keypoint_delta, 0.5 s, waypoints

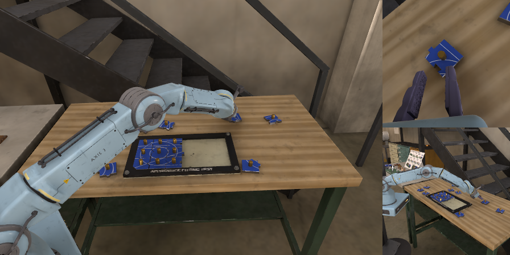R 159 539 904, 35 62 70, 88 3 -47, 30. Base. Camera 594, -2 56 83, 100 3 0

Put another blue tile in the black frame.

R510533533518492502515492496 B500500500
